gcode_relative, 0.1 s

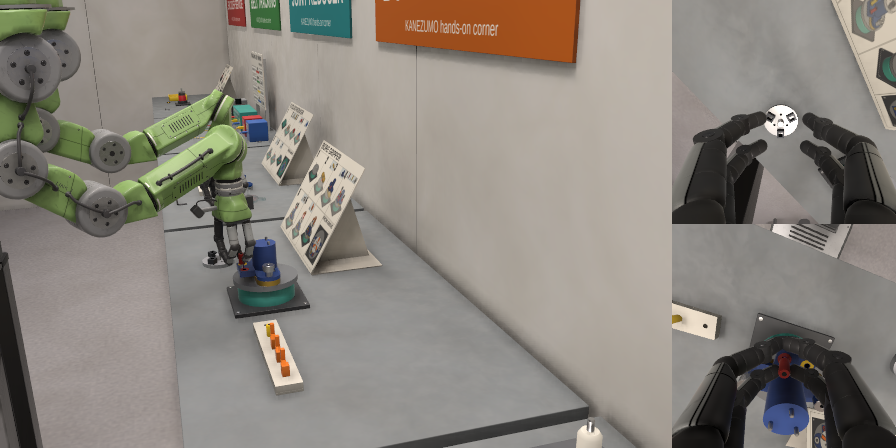R 434 -15 123, 0 0 -100, -34 94 0, 0, tips 19 -7 144, 18 5 144, -18 12 145, -18 -12 146. L 452 335 160, 0 0 -100, 81 -58 0, 39, tips 18 28 147, 18 -27 146, -18 -28 146, -18 28 147. Base. Camera 304 -1471 645, 23 93 -30, 97 -25 -3

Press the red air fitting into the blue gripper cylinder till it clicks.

T1 G91 G1 X1.5 Y0.2 Z0.9
T2 G91 G1 X0.0 Y0.0 Z0.0 A0.0 B0.0 C0.0 S39.6
